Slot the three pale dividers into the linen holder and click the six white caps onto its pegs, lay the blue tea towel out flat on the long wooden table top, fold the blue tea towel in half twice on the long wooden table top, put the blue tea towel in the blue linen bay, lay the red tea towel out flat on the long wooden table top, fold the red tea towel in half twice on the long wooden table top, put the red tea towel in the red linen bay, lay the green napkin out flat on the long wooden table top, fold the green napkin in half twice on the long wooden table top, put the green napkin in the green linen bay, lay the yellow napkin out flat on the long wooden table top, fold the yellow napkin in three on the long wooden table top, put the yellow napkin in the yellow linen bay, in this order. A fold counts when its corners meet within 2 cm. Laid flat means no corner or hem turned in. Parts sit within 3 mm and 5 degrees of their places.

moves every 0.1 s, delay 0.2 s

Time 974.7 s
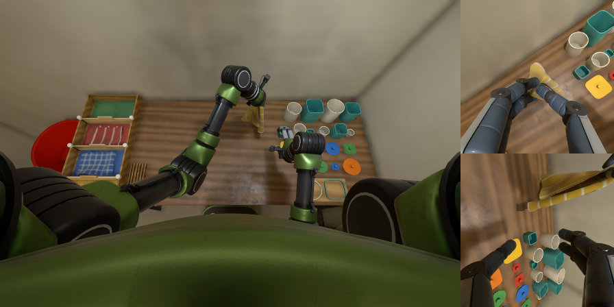C569 R553681337491569572504428569065t500458646i512541647m488541647e552650225 L527665378519583552577521440000t500507646i512495648m488496647e464642287 E500569

hold
hold
hold
hold
hold
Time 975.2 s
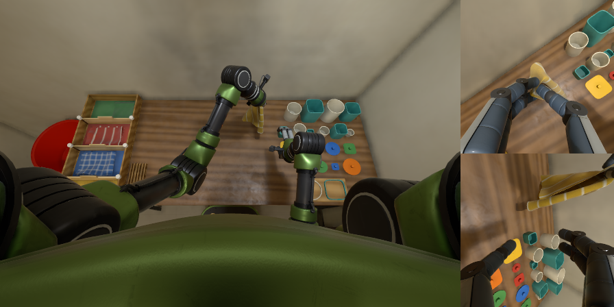C569 R553681337491569572504428569065t500458646i512541647m488541647e552650225 L527665378519583552577521440000t500507646i512495648m488496647e464642287 E500569

hold
hold
hold
hold
hold
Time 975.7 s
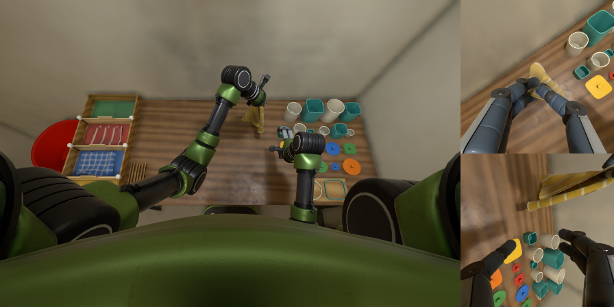C569 R553681337491569572504428569065t500458646i512541647m488541647e552650225 L527665378519583552577521440000t500507646i512495648m488496647e464642287 E500569

hold
Rt500501500i500499500m500499500
R499500501500500502500t500509500i500491500m500491500
R497501503498501506500t500512500i500488500m500488500
R495503506496502511500t500512500i500488500m500488500
R493505509494504516500t500511500i500489500m500488500
R492506512493505520500t500507499i500494499m500495499
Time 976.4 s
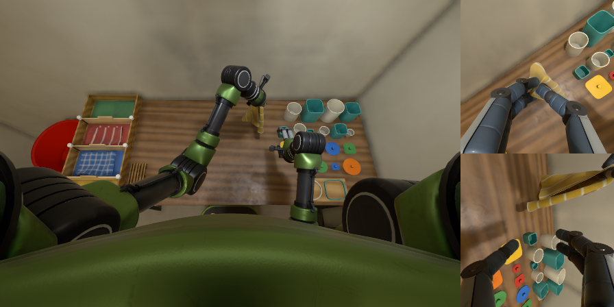C569 R553681337490569572506428570052t500465646i512534647m488535647e552650226 L527665378519583552577521440000t500507646i512495648m488496647e464642287 E500569

R491507514492505522500t500503500i500497500m500497500
R490507515492505523500t500506499i500495499m500495499
R490507514492506524500t500513496i500490497m500490497
R490507514492506524500t500502500i500498500m500498500
R491506514492506524500t500496501i500502501
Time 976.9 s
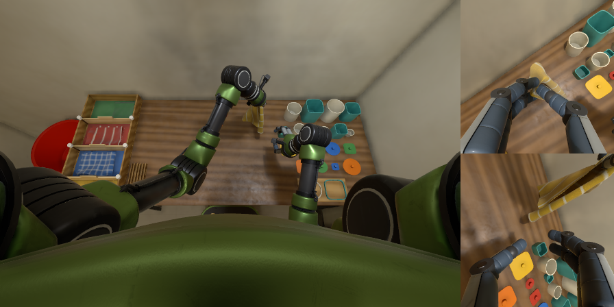C569 R550684342476571566527439575031t500476645i512524647m488525646e551652235 L527665378519583552577521440000t500507646i512495648m488496647e464642287 E500569

R491506514492506524500
R490507514492506524500
R490507514492506524500
R490507513492505524500
R491508513491505524500m500501500
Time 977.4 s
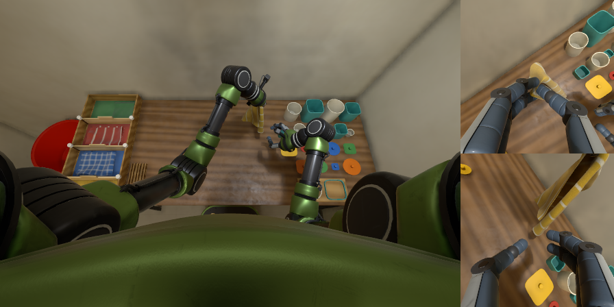C569 R546687348459568561549460577029t500476645i512523647m488522646e553652245 L527665378519583552577521440000t500507646i512495648m488496647e464642287 E500569

R490507514492505524500
R490507514492506524500
R490507514492506524500
R490507514492506523500
R490507513492505521500
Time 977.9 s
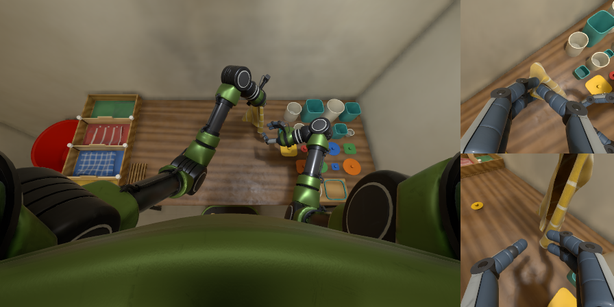C569 R542690353443559557563488576029t500476645i512523647m488523646e556652253 L527665378519583552577521440000t500507646i512495648m488496647e464642287 E500569

R492505510494505518500
R494504507495504513500
R496502504497502508500
hold
hold
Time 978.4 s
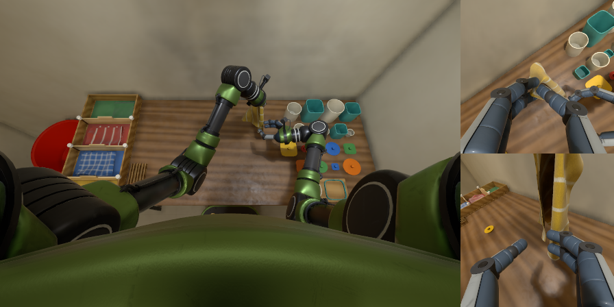C569 R538693358432547556568513572030t500476645i512523647m488523646e558652260 L527665378519583552577521440000t500507646i512495648m488496647e464642286 E500569

hold
hold
R497501502
R496503504
R494504507
R492505508
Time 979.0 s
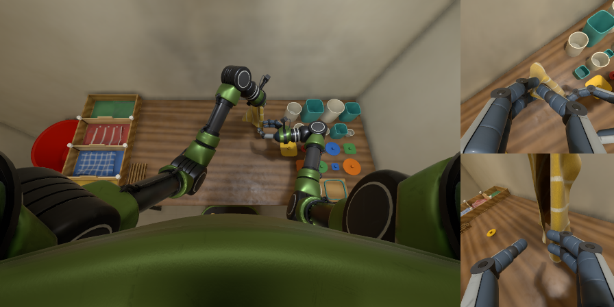C569 R537693359431546556568516571030t500476645i512523647m488523646e559651261 L527665378519583552577521440000t500507646i512495648m488496647e464642286 E500569

R491506508
R490506508
R490506507
R489505507
R489506507
